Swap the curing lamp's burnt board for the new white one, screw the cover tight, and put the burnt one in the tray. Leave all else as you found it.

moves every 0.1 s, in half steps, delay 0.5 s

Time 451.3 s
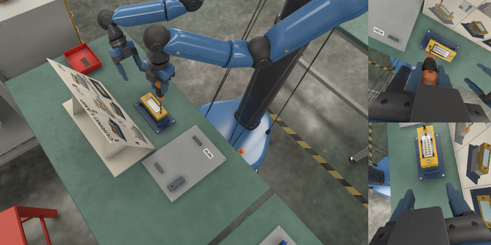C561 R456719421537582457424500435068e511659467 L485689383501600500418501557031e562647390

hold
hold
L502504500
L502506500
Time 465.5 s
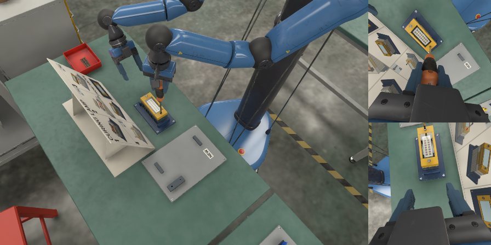C561 R456719421537582457424500435068e511659467 L485689383498600500593502464031e563648390

L502496500500492500500
L502496502
L500494502
L500494500
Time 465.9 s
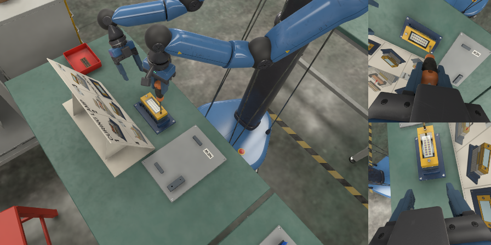C561 R456719421537582457424500435068e511659467 L485689383499600500584501446031e563648390

hold
L500498500
hold
hold
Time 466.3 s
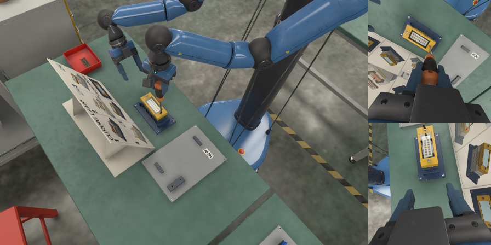C561 R456719421537582457424500435068e511659467 L485688383499600500586501449031e563648390

hold
hold
hold
hold
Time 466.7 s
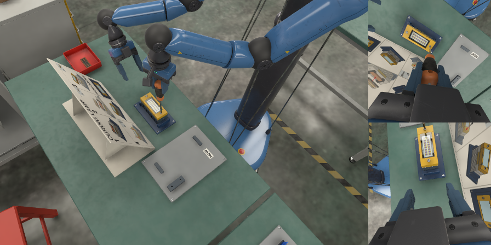C561 R456719421537582457424500435068e511659467 L485688383499600500586501449031e563648390

L500498500500480500500
L502498500500446500500
L502500500500424500500
L502500500500418500500
L500498500500418500500
L500498500500418500500
L500498500500416500500
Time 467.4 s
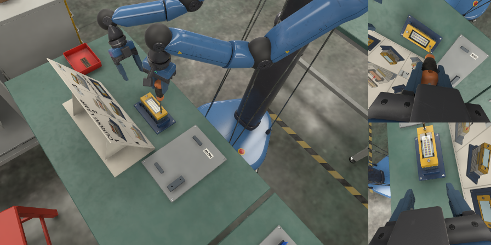C561 R456719421537582457424500435068e511659467 L485688383499600500592501460031e563648390

L502500502500416500500
L500500502500418500500
L500498500500418500500
L500498500500416500500
